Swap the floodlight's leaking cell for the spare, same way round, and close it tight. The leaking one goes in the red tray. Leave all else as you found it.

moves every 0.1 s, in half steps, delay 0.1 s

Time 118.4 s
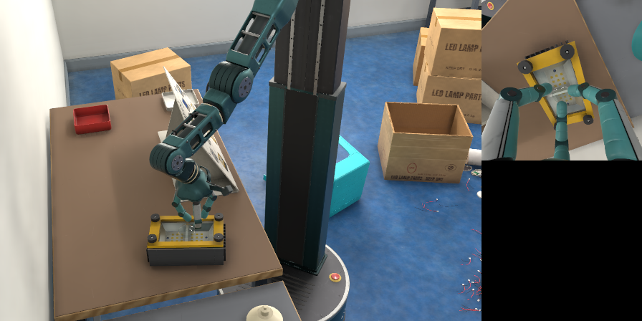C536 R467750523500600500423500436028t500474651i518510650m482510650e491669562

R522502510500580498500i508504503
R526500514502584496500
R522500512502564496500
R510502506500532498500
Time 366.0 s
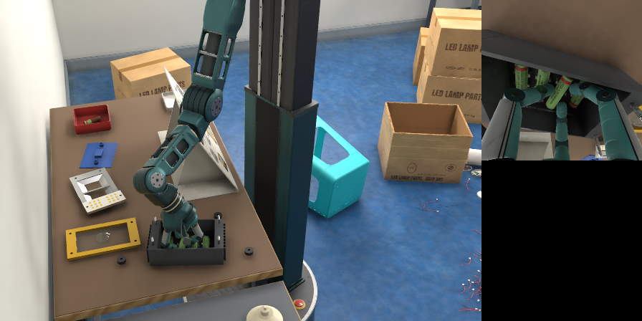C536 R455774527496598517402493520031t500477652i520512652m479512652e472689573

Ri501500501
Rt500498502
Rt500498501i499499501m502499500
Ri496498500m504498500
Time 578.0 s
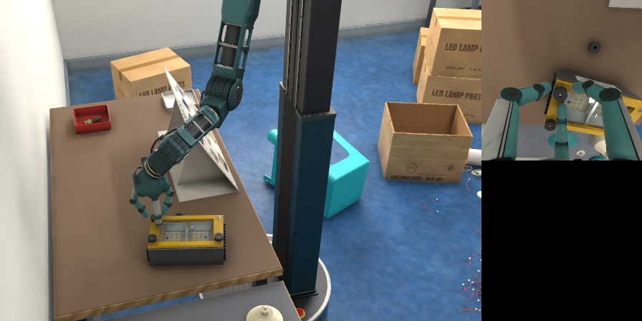C536 R438757536501600501599499489040t500471652i525514652m476514652e485691590

R500502500497388500500
R500502500497402500500
R500504500497422500500
R498504499498454499500
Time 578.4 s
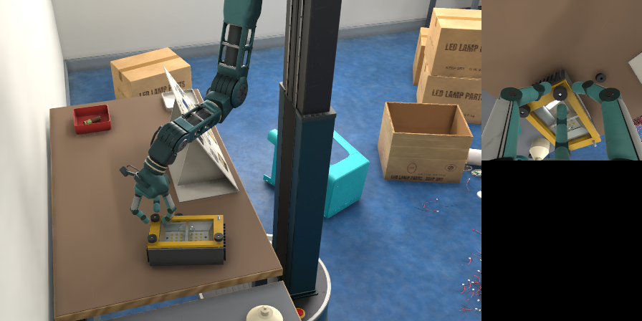C536 R438757536500600501580500560040t500471652i525514652m476514652e489695601

hold
hold
hold
Rt500502500i498499500m501499500
Rt500505500i496498500m504498500
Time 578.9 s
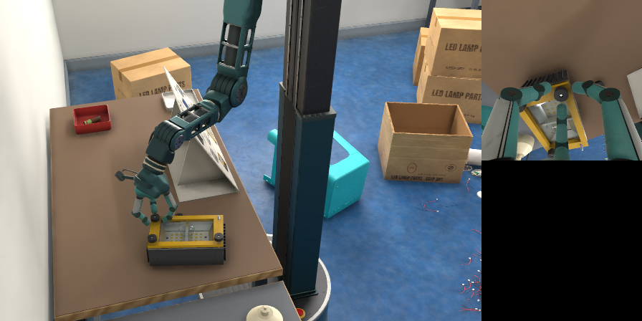C536 R438758536500600500572500570040t500471652i525514652m476514652e488695602

Ri496498500
Rt500505500i496498500m504498500
Rt500505500i496498500m504498500
Rt500505500i496498500m504498500
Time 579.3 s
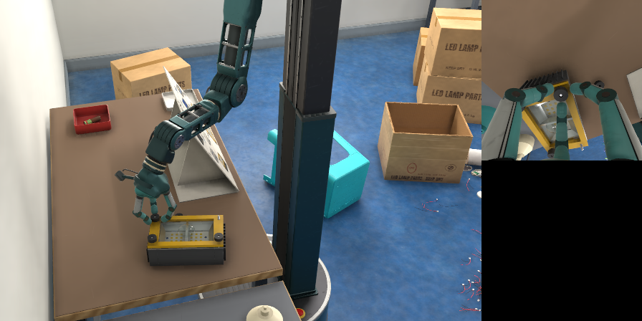C536 R438758536500600500572500570031t500477652i521512652m479512652e488695602

Rt500502500i496498500m504498500
Rt500499500i496498500m504498500
Ri496497500m504498500
Ri500500499m502499500
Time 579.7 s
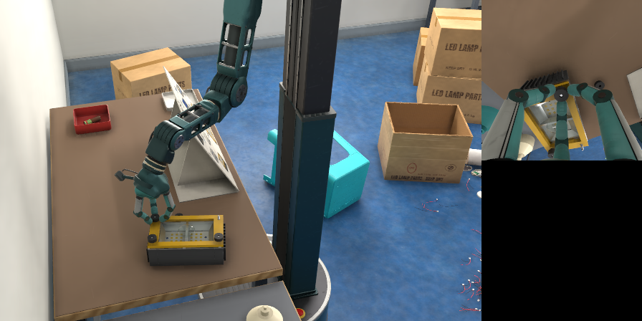C536 R438758536500600500572500570023t500478653i517510653m484509653e488695602

Rt500507497i493496496m507496496
R500502500t500514495i485491492m514492492
R500502500500502500500t500513495i485491492m514492492
R499500502500516500500m513493493
R499500502500538500500
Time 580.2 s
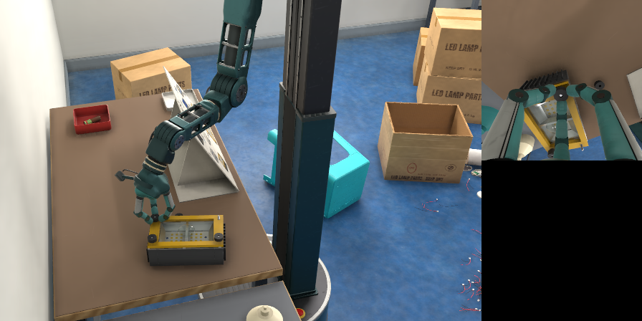C536 R438758536500600500572500569019t500480652i515509652m486508652e488695602

R500500500500564500500t500513494m513492492
R500500500500584500500t500514493i484491491m516491491
R500500500500592500500t500516492i483490490m518490489
R500500500500596500500t500516492i482490489m519489488
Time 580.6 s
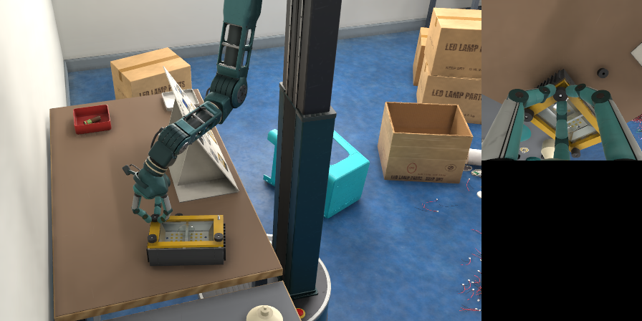C536 R438758536501600500594500535019t500480652i514508652m486508652e488694599

R499500502502598501500m519489489
R497498500502596501500t500517492i484491491m518489489
R497500500501584498500
R496500499500566500500
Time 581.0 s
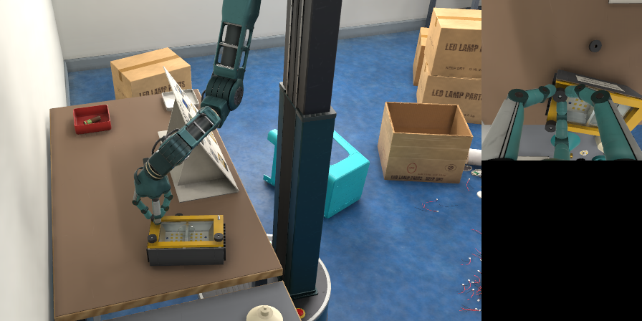C536 R439758536500600500595500468018t500480652i513507651m484509652e485691589

R496500499500540500500i486492492
hold
R499500502501504498500i484492490m521487487
Ri483491490m521487487
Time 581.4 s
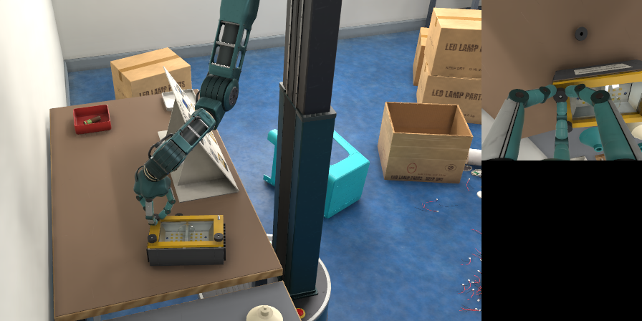C536 R438758536500600500580500440018t500481652i514508651m484509652e482688584

Ri483491490m520488488
Ri483492490
Ri483492490
R499500502498504499500i482492490
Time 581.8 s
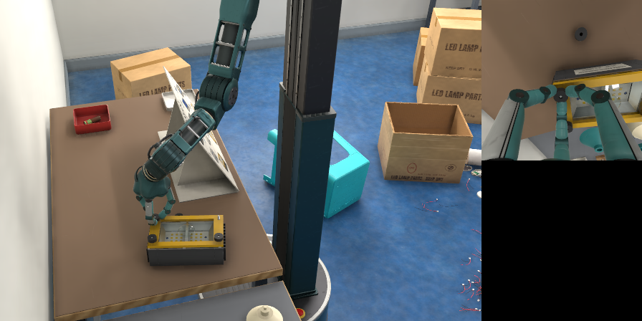C536 R438758536500600500580500440018t500481652i514508651m484509652e482687583

R499500502500518500500i482492490
R499500502500540500500i482493491
R499500502500570500500i482493491
R499500502500596500500i482493490
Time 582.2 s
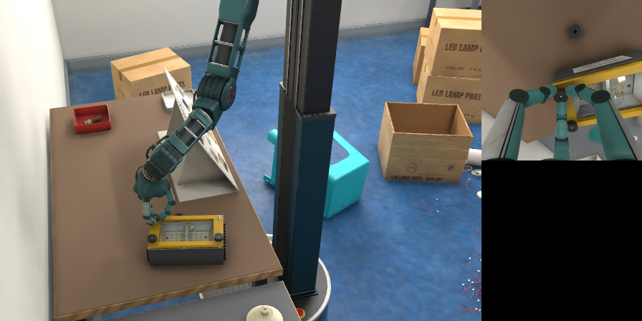C536 R438758536500600500568500426019t500481652i514508651m484509652e481686581

R497500500500610500500t499515493i483494491
R497500503501614498500i483494491m522487486
R499500502500598497500t499515493i482494490m520488487
R498500506501578498500t499515493i483494491
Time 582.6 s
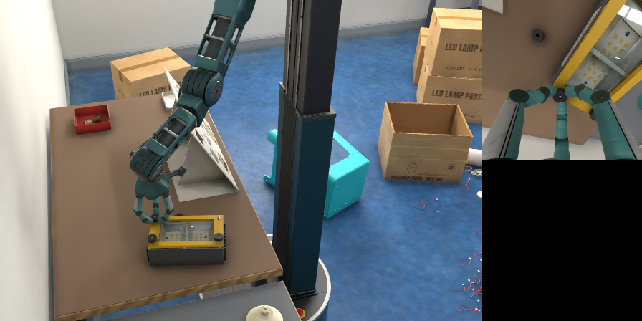C536 R438758535499600500498500400018t500481652i514508651m484509652e472677571

R499500504501546498500t499514493i481494490m521487487
R500500503501520498500t499514493i480493489m520488488
Rt499513493i479493489
Rt499513493i479493489
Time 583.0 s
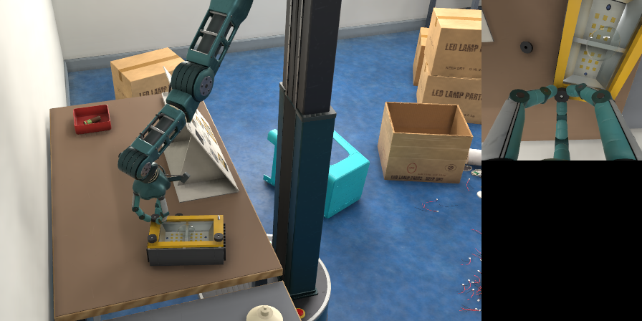C536 R438758536500600500471500404019t500482652i515509652m485509652e466671568

Rt499515492i476492487m524487485
Rt499519490i473490483m528484481
R502500504500504500500t499519489i472489482m528484480
R502500504500518500500t499519489i472489482m528484480
R502500504500540500500t499519490i472490483m527485482
